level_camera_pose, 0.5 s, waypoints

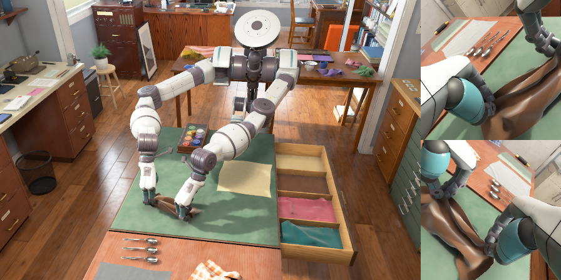R -256 1009 1065, -1 100 0, -3 0 -100, 0, tips 21 52 152, 28 70 154, 7 66 153. L -103 1028 997, 1 100 3, 51 -3 86, 0, tips 20 -55 150, 25 -70 154, 6 -68 152. Base. Camera 1849, 0 55 84, 100 0 0
R436752516499600500497500400000t500500500i500500500m500500500 L474757499501600503551497586000t500500500i500500500m500500500 B500500500

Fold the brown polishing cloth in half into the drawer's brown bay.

Rt505533484i501476489m500491495 L474753499501600503551496586000t506473487i504524490m500508496
